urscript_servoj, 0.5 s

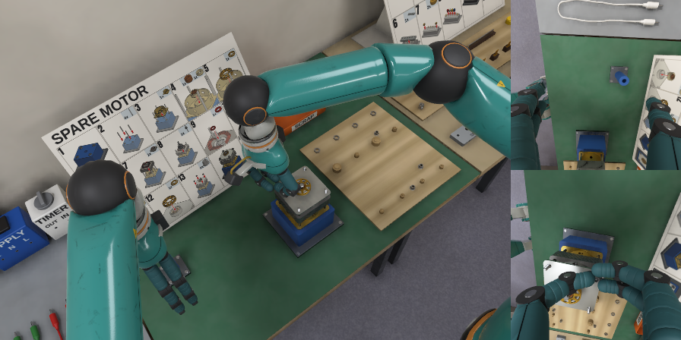R joints 133 36 -82 65 109 -100 60, 563 -19 129, -9 -5 -99, 100 -3 -8, 0, tips 0 -10 130, 12 4 129, -12 9 132. L joints 132 64 -82 74 -73 101 25, 596 225 172, 0 0 -100, 97 -25 0, 126, tips 0 76 146, 12 -74 147, -12 -74 147. Torso joints 356. Base. Camera 277 262 778, 44 -36 -82, -75 -65 -11
servoj([2.3221, 0.6317, -1.4298, 1.1346, 1.8994, -1.7480, 1.0518]) # right
rq_move(255) # right
set_thumb([0.000, -0.010, 0.130]) # right
set_index([0.012, 0.004, 0.129]) # right
set_middle([-0.012, 0.009, 0.132]) # right
servoj([2.2983, 1.1146, -1.4278, 1.2830, -1.2792, 1.7622, 0.4404]) # left
rq_move(0) # left
set_thumb([0.000, 0.076, 0.146]) # left
set_index([0.012, -0.074, 0.147]) # left
set_middle([-0.012, -0.074, 0.147]) # left
set_torso([0.356])
set_base([0.000, 0.000, 0.0000])

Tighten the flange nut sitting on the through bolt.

servoj([2.3798, 0.6349, -1.5546, 1.1134, 1.9862, -1.6902, 2.1687]) # right
set_thumb([0.000, -0.004, 0.127]) # right
set_index([0.012, 0.003, 0.129]) # right
set_middle([-0.012, 0.003, 0.128]) # right
servoj([2.2969, 1.1144, -1.4281, 1.2832, -1.2794, 1.7610, 0.4403]) # left
rq_move(1) # left
